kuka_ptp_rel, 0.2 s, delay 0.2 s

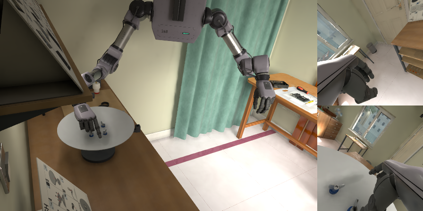R joints 24 24 74 63 -63 -54, 615 -343 182, 23 19 -95, 73 62 30, 68, tips 13 -10 123, 26 103 125, 5 44 74, -11 40 66, -27 38 59. L joints -1 43 124 27 -82 33, 462 419 307, 0 0 -100, -98 -20 0, 23, tips 15 -28 124, 22 -66 125, 5 -65 125, -11 -40 66, -27 -38 60. Torso joints 630. Base. Camera 1473 -64 857, -87 1 -50, -5 99 9

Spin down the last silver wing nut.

R: PTP_REL {A1 1.42, A2 -2.94, A3 -0.77, A4 -3.24, A5 -0.19, A6 0.53}
R: GRIP(60.6)
L: PTP_REL {A1 0.24, A2 -0.24, A3 -0.11, A4 -0.09, A5 -0.14, A6 -0.20}
